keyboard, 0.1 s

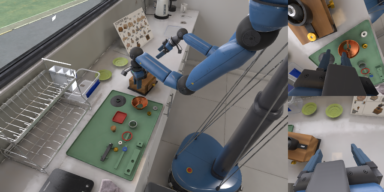R 120 735 1172, -64 75 13, 20 0 98, 94. L -34 750 832, 0 100 1, 42 0 -91, 37. Base. Camera 1737, 1 71 70, 100 -1 0

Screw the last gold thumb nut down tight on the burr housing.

L> d2 f2 s6 q4
